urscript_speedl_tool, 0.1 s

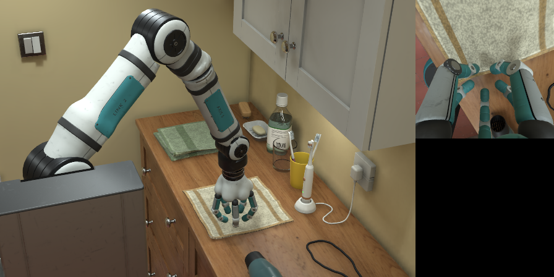R 87 1057 1399, 6 99 11, 62 5 -79, 41, tips 0 -29 147, 27 -9 146, 16 23 147, -17 23 147, -27 -9 147. Camera 1982, 1 50 87, 100 -1 0

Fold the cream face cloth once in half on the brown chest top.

speedl(in_tool([0.144, 0.046, 0.033, -0.13, -0.31, 0.89]), a=5)
rq_move(188)
set_thumb([0.000, 0.000, 0.000])
set_index([0.000, 0.000, 0.000])
set_middle([0.000, 0.000, 0.000])
set_ring([0.000, 0.000, 0.000])
set_little([0.000, 0.000, 0.000])
